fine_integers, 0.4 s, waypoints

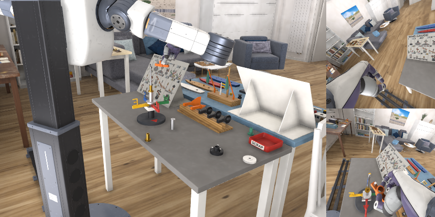R 421 -181 324, -18 35 -92, 88 47 1, 10, tips 18 29 107, 18 63 108, 7 45 63, -10 43 56, -22 41 51. L 418 402 513, 5 -13 -99, -94 -35 0, 0, tips 15 -38 125, 16 -56 126, 6 -44 74, -10 -40 66, -22 -39 59. Base. Camera -752 -812 598, 82 44 -36, 47 -88 0
42062,-18065,32372,-14320,-23852,-3038,960,1773,2915,10681,1766,6300,10797,656,4450,6290,-1006,4301,5607,-2173,4138,5134,41828,40161,51304,25093,-17457,1789,0,1513,-3832,12460,1601,-5574,12579,628,-4354,7442,-965,-4042,6619,-2164,-3938,5902,0,0,0

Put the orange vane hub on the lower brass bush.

43751,-10909,34629,-16652,-22391,-3608,0,1831,3536,10340,1978,5473,10450,656,4452,6282,-1036,4245,5621,-2112,4069,5158,41870,40168,51281,25082,-17456,1803,45,1447,-3856,12444,1578,-5582,12579,628,-4358,7455,-973,-4084,6555,-2129,-3926,5925,-3,-6,0
